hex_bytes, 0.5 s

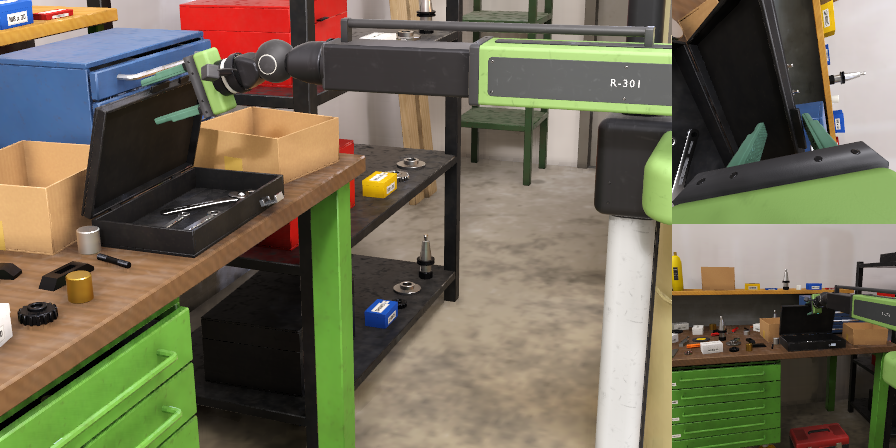R -335 383 1869, -88 32 36, -29 -95 12, 61. Camera 606, -1 32 95, 100 3 0

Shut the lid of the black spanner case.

8086AF5ED89580380D729
